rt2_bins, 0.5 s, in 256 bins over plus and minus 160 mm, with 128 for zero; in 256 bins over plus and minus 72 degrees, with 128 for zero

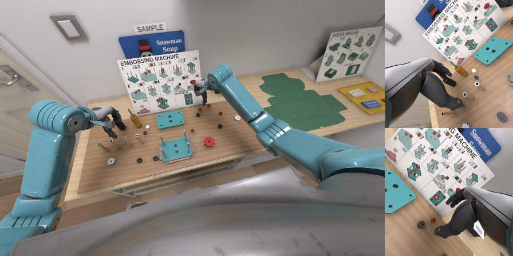R 579 -179 142, 1 0 -100, 99 15 1, 68, tips 15 5 124, 24 86 126, 6 89 125. L 457 212 191, -2 0 -100, -100 6 2, 68, tips 15 -5 124, 24 -86 126, 6 -89 125. Base. Camera 112 -17 624, 52 -13 -85, -24 -97 0

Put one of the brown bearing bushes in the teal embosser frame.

0 143 121 76 128 127 141 150 128 134 128 128 121 128 128 119 128 208 164 88 128 128 119 120 128 124 128 128 129 128 128 131 128 128 128 128
